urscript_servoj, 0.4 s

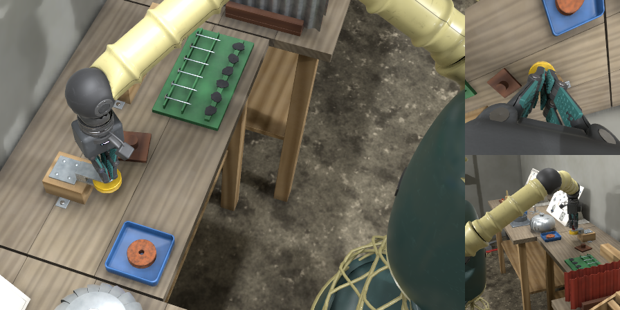R joints 122 -2 59 79 131 69 97, 744 234 108, 0 1 -100, 54 84 1, 5. Torso joints 456. Camera 239 833 1277, 21 -52 -83, -91 -42 4
servoj([2.1315, -0.0420, 1.0228, 1.3726, 2.2836, 1.2074, 1.6852])
rq_move(243)
set_torso([0.456])

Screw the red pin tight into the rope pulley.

servoj([2.2244, -0.1121, 0.8792, 1.3701, 2.4577, 1.1313, 2.4691])
rq_move(255)
